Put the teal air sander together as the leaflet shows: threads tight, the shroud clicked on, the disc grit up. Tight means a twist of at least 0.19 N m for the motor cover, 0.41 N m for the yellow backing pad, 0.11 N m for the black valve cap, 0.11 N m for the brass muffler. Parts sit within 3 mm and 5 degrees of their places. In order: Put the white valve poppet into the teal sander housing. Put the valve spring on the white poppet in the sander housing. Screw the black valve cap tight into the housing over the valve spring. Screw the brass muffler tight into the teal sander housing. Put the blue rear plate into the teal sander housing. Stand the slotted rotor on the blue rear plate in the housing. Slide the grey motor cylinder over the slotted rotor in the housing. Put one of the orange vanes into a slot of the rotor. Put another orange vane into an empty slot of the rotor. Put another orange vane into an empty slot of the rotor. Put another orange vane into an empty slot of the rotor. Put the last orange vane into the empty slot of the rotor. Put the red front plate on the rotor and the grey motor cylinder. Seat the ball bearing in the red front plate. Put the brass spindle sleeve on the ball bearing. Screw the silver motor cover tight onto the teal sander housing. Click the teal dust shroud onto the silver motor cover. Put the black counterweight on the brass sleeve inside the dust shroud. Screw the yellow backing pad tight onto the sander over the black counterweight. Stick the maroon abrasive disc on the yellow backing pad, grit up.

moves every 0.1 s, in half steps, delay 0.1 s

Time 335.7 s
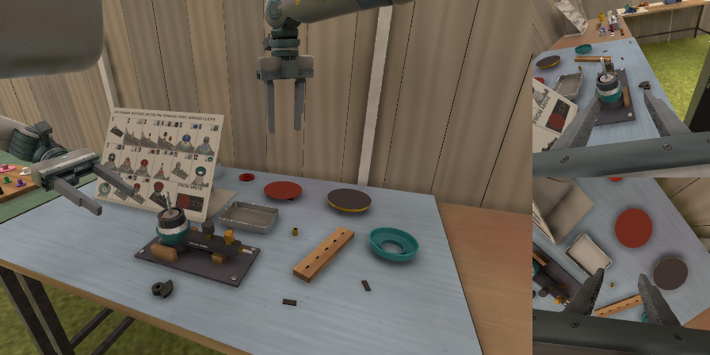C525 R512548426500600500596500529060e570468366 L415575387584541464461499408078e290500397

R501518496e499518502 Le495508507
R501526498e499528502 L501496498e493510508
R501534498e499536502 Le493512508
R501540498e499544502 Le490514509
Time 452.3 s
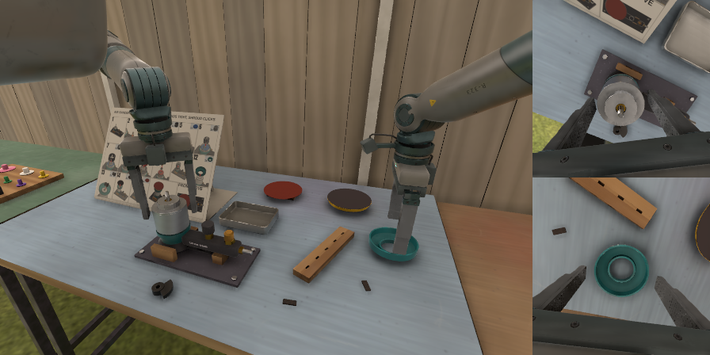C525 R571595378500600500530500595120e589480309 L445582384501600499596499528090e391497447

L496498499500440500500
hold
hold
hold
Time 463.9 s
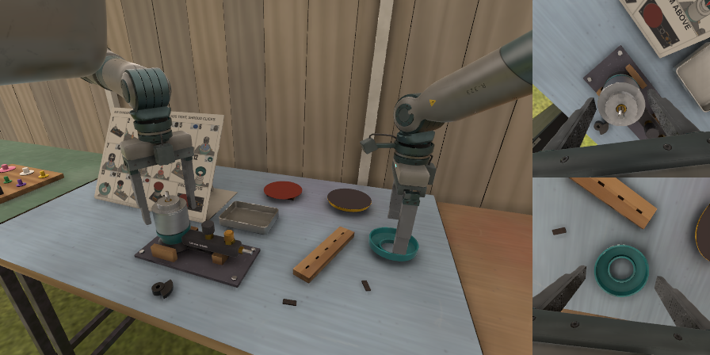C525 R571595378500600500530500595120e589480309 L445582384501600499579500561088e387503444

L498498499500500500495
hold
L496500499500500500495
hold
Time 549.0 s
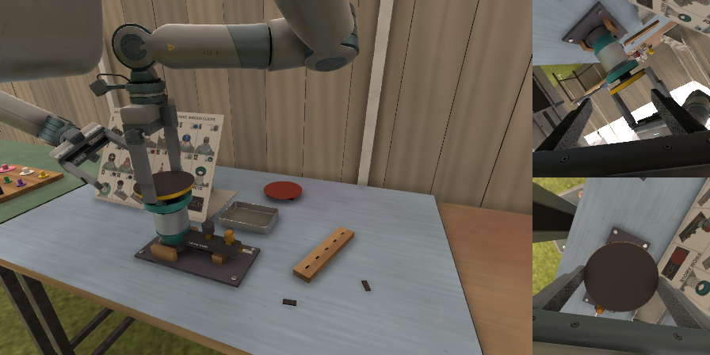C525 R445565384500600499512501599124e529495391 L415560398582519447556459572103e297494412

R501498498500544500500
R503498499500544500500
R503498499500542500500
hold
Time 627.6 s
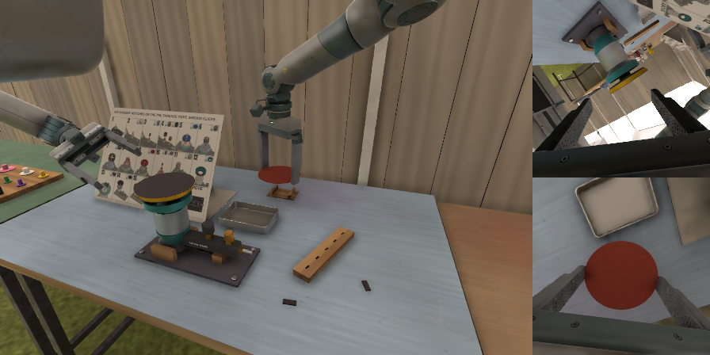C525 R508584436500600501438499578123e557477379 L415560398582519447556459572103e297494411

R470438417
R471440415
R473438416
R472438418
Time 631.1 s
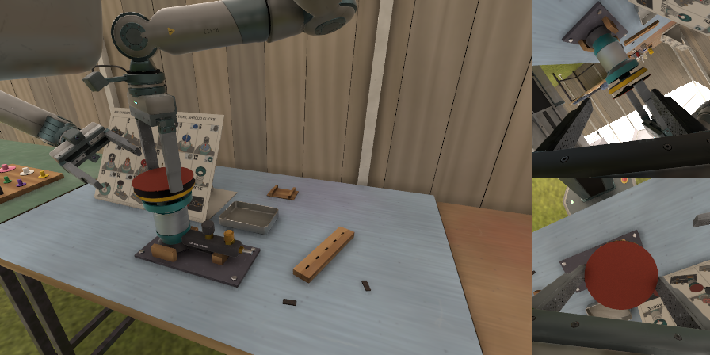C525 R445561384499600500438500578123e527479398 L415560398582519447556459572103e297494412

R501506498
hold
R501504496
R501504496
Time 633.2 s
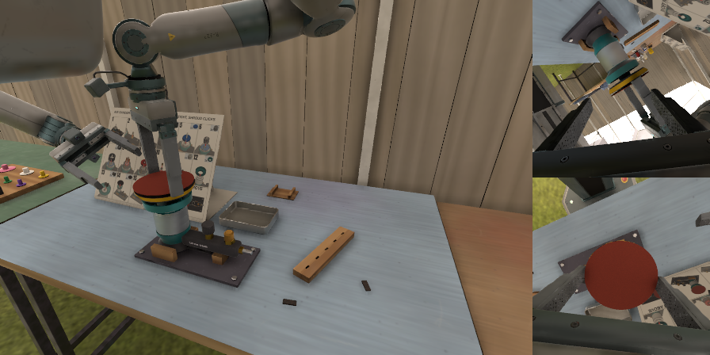C525 R445564384500600499438500578123e527480398 L415560398582519447556459572103e297494412

hold
R501500496500500500500
hold
hold
hold
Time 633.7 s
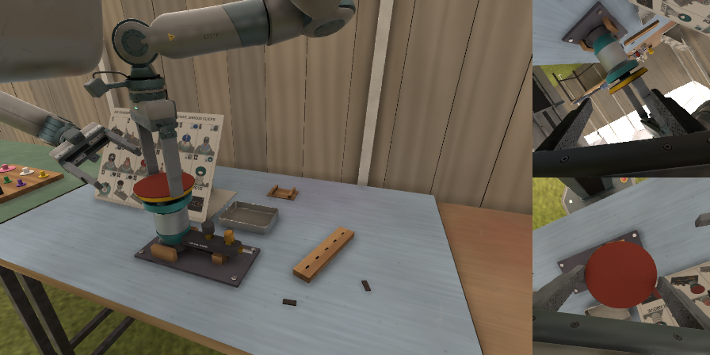C525 R445564384499600500438500578128e527480398 L415560398582519447556459572103e297494412

R501494498
R501488498
R501484498
R501482496500500500497
R501484496
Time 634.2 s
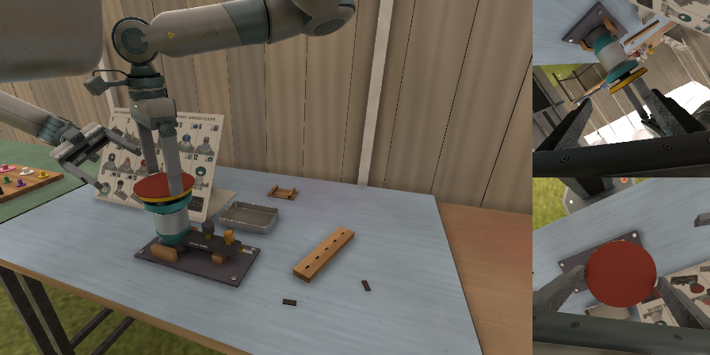C525 R445563384499600500438500578128e527479398 L415560398582519447556459572103e297494412

R503488497500500500497
R503494497500500500497
R503498497500500500497
R503502497500500500497
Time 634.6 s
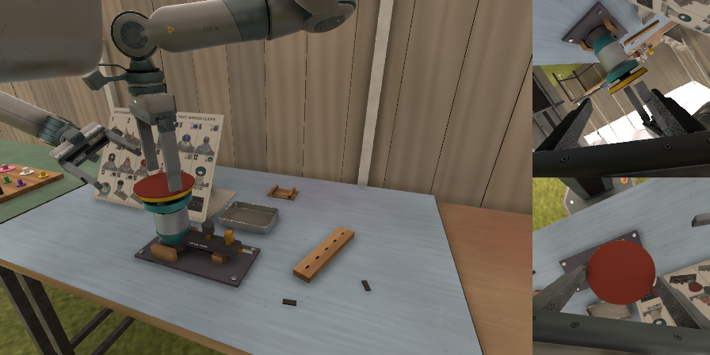C525 R445561384499600500438500578122e527478399 L415560398582519447556459572103e297494412

R501506496500500500497
R501508496500500500497
R501508496500500500497
R501506496500500500497
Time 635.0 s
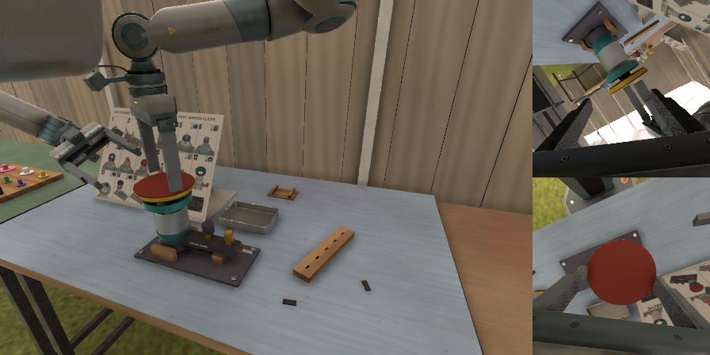C525 R445562384500600500438500578116e527478398 L415560398582519447556459572103e297494412

R501502496502500501497
R501500496502500501497
R500500496500500500497
R499500497500500500497
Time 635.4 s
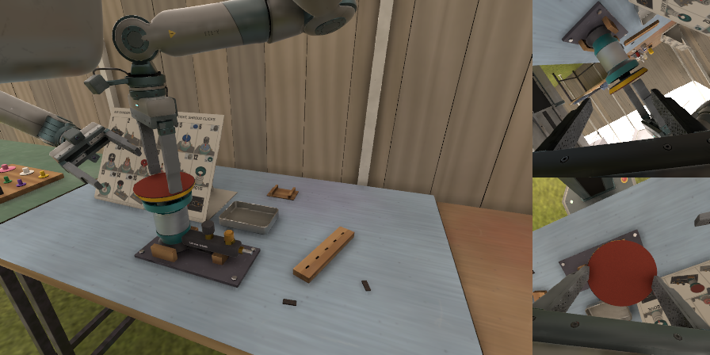C525 R445562384499600500438500578110e527479398 L415560398582519447556459572103e297494412

R499498497500500500497
R501498498500500500497
R501498498500500500497
R501500496500500500497
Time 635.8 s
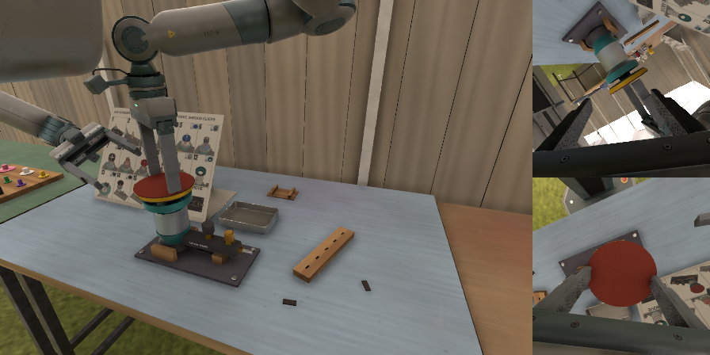C525 R445563384499600500438500578104e527479398 L415560398582519447556459572103e297494412

R501504496500500500497
R501508496500500500497
R501512498500500500497
R501514498502500501497
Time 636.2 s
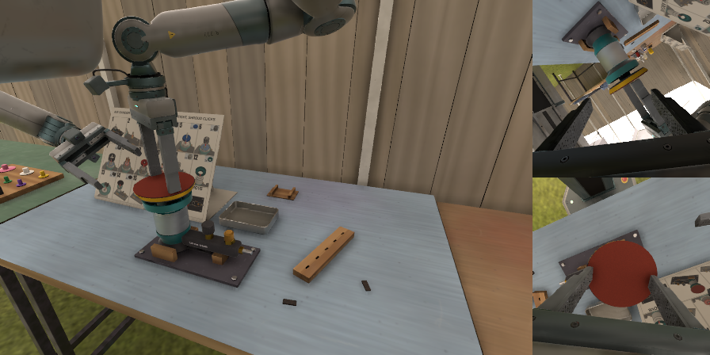C525 R445563384500600500438500578098e527480398 L415560398582519447556459572103e297494412

R501514498502500501497
hold
R501512498500500500497
R501510498
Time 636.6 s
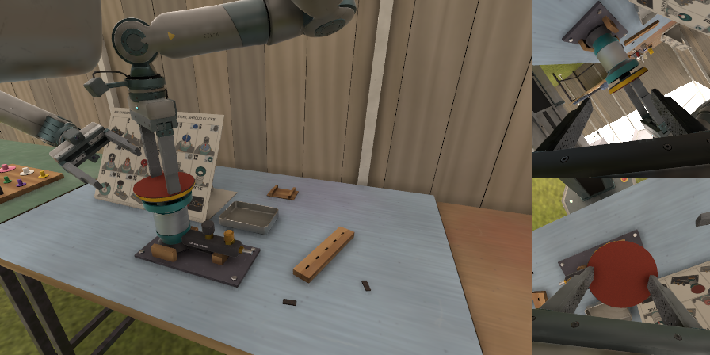C525 R445563384500600500438500578095e527480398 L415560398582519447556459572103e297494412

hold
R501508498
R501508498500500500497
hold
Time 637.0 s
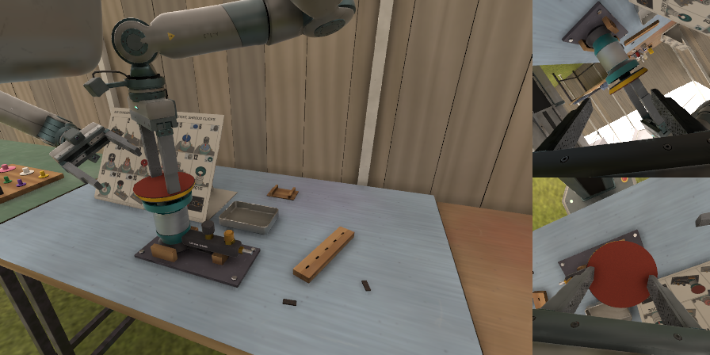C525 R445563384500600500438500578092e527480398 L415560398582519447556459572103e297494412

R503508497500500500497
hold
R503510497500500500497
hold
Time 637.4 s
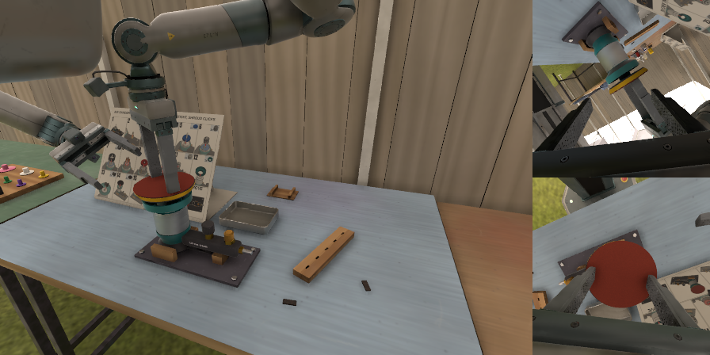C525 R445563384500600500438500578088e527480398 L415560398582519447556459572103e297494412

R501510496500500500497
hold
R501508496500500500497
hold
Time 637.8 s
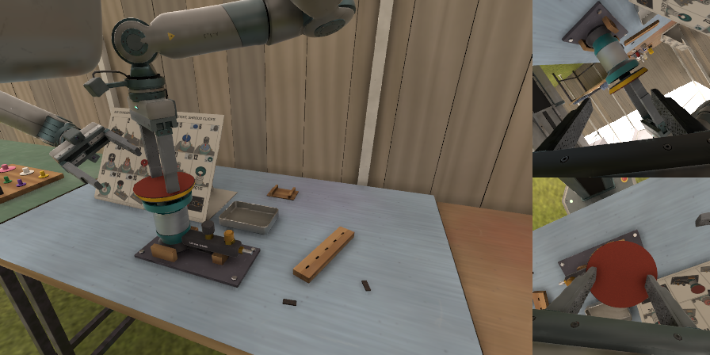C525 R445563384500600500438500578084e527480398 L415560398582519447556459572103e297494412

R501508496500500500497
hold
R503508497500500500497
hold
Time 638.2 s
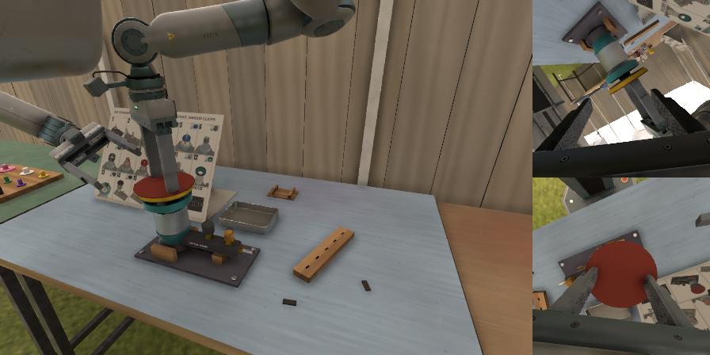C525 R445563384500600500438500578080e527480398 L415560398582519447556459572103e297494412

R503508497500500500497
hold
R501508498500500500497
hold
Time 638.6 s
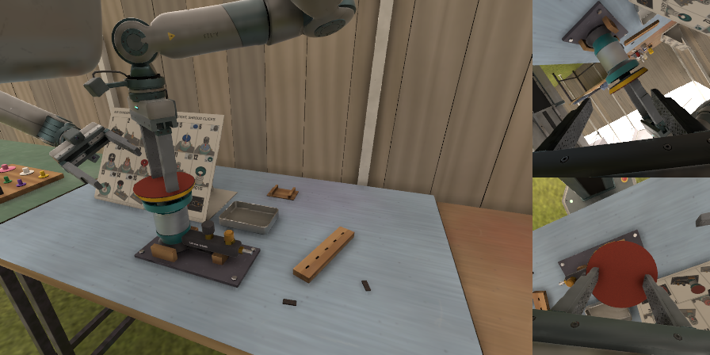C525 R445563384500600500438500578076e527480398 L415560398582519447556459572103e297494412

R501508498500500500497
hold
R501498498500500500507
R501496498
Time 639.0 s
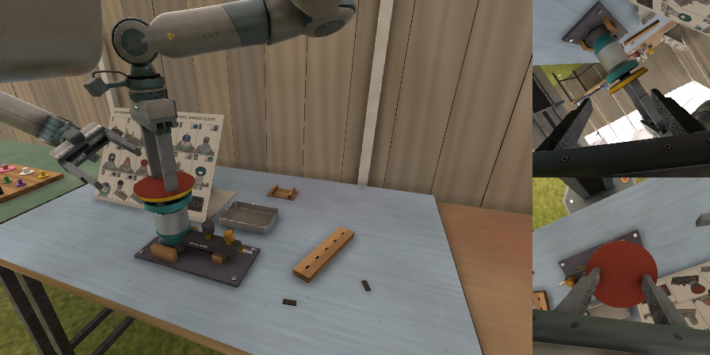C525 R445563384500600500438500578076e527480398 L415560398582519447556459572103e297494412

R501494498
R501480498
R501466496500500500515
R501452496
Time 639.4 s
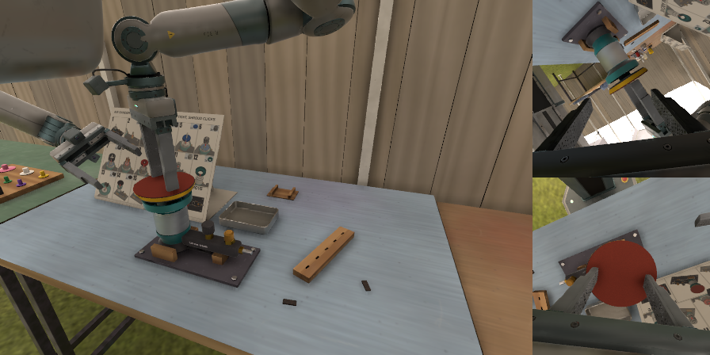C525 R445562384500600500438500578093e527479398 L415560398582519447556459572103e297494412

R501448496
R501458498
R501472498
hold
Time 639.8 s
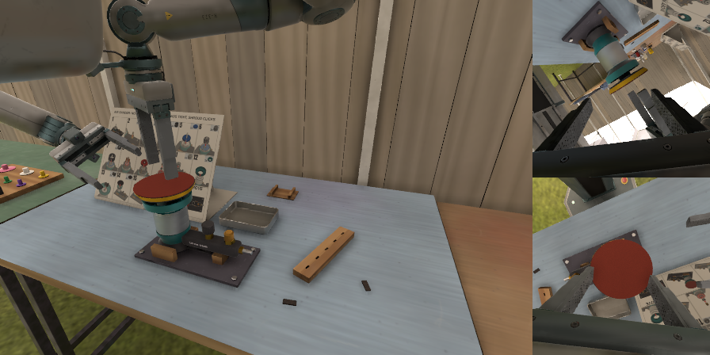C525 R445555384500600500438500578095e527475399 L415560398582519447556459572103e297494412

R501494496
hold
hold
R516498498502506501503 L496496500500500500503
R532494500502512501508 L490492504500500500507
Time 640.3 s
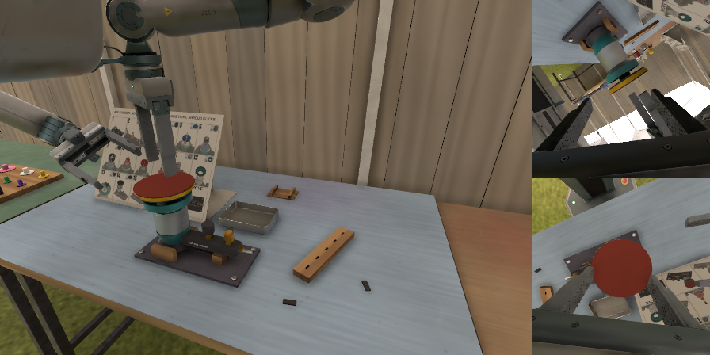C525 R445554384500600500438500578095e527474400 L415560398582519447556459572103e297494412

R558492501500522500500 L483488510e488496487
R577490502500528500506 L478484513500500500504
R590488501500532500500 L473482515e482498476
R594488501500534500505 L470480516500500500504
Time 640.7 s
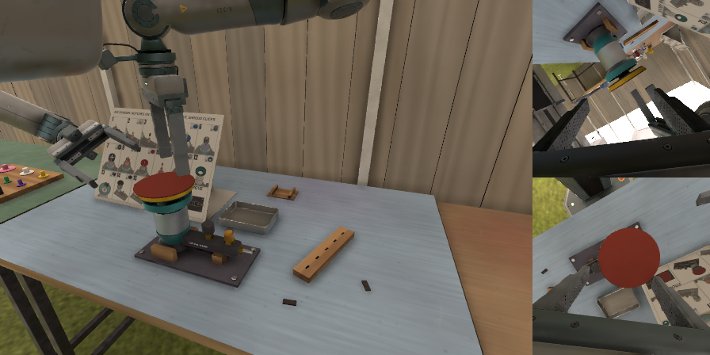C525 R453553385500600500446500584109e534473396 L412558400582519447556459572114e295493410

R594488501500534500500 L470480516e480498475
R594488501500534500506 L469480518500500500504
R594488503500534500500 L469482518e484500476
R594488503500534500505 L469480518500500500504
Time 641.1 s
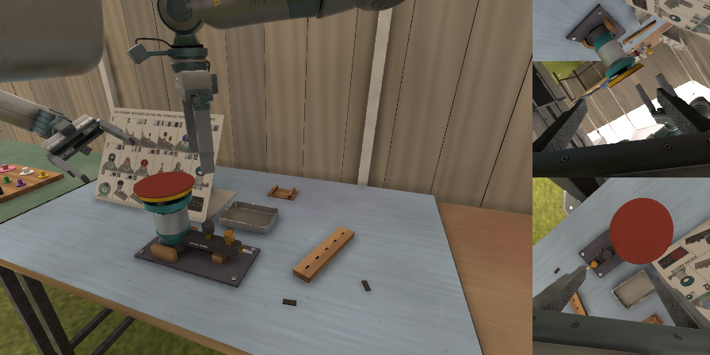C525 R467551385499600500462500593120e550471387 L407555403582519447556459572122e292492407

R595488503500534500500 L469480518e485500477
R594488503500534500503e580472422 L470480516
R581490502500528500500 L475482514
R562492501500522500500 L481486510
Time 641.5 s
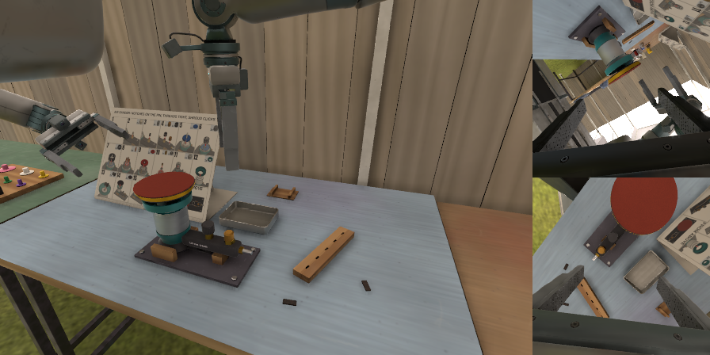C525 R482550386499600500480500598128e563468375 L402553406582519447556459572126e290491404

R539494500 L489490506
R522496500501508498500
hold
L499498497
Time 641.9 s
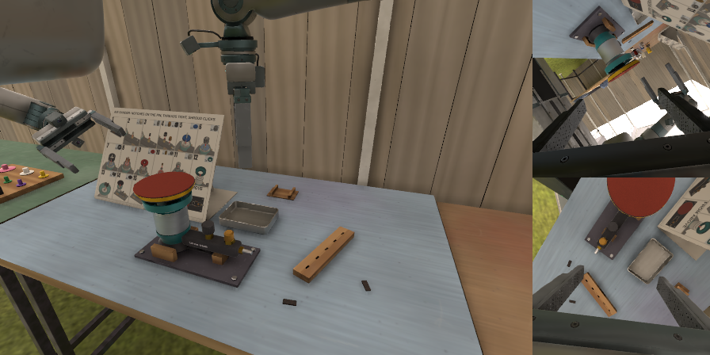C525 R488549387499600500487500599128e569465368 L400551408582519447556459572126e289490403

hold
hold
hold
hold
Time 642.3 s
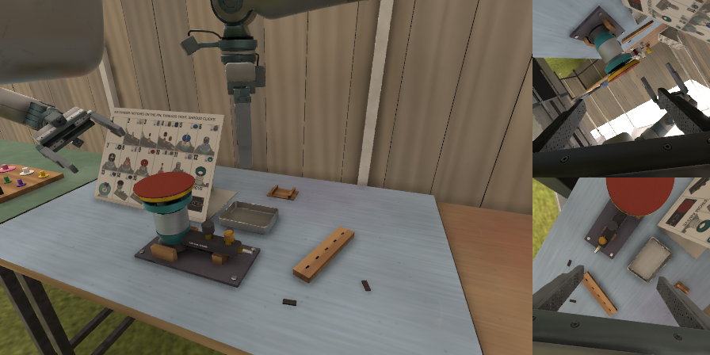C525 R488549387500600500488500599128e569465368 L400551408582519447556459572126e288489403

L503498497
hold
hold
hold
